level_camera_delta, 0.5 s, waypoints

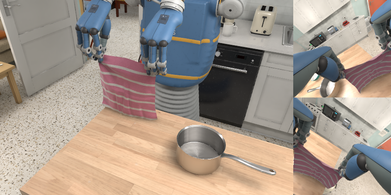R -197 447 966, -1 100 -2, -43 -2 -90, 0, tips 25 67 198, 37 86 202, 6 82 199, -22 81 194. L 28 448 858, -2 100 -2, 43 3 90, 0, tips 26 -67 198, 36 -87 202, 8 -81 199, -22 -81 194. Camera 737, 0 57 82, 100 -1 0

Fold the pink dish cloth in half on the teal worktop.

R529480508502500500500t505531487i499476490m501492496r500501500 L532480507503500499500t505468487i500526490m501507496r500500500
